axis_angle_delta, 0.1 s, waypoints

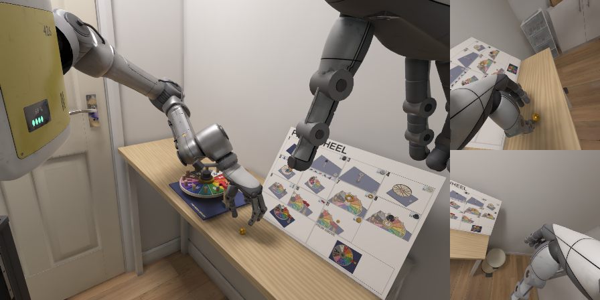R 514 -334 438, 0 0 -100, 100 0 0, 104, tips 9 -10 133, 25 112 135, 7 113 135, -11 113 131. L 536 98 60, 3 -2 -100, -80 60 -4, 37, tips 14 -24 134, 25 -76 136, 7 -77 136, -11 -43 71. Base. Camera 359 -525 519, 17 91 -38, 99 -16 5

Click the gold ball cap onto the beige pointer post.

right position: 0.0 0.0 0.0; rotation: -0.59 -0.81 -0.07 0.1
left position: 0.0 0.0 0.1; rotation: 0.11 0.25 -0.96 0.6; gripper: 3.6; thumb: 0.0 0.0 -0.1; index: 0.0 0.1 0.0; middle: 0.0 0.1 0.0; ring: 0.0 0.0 0.1
base: 0.0 0.0 0.0
